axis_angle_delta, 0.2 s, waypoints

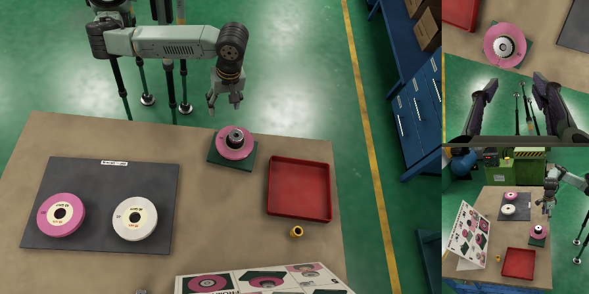R 536 478 193, -1 0 -100, 42 -91 0, 66. Camera 1104 543 951, -49 -5 -87, -22 97 7

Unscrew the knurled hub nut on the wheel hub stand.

position: 1.0 1.3 -0.4; rotation: -0.01 -0.05 -1.00 9.5
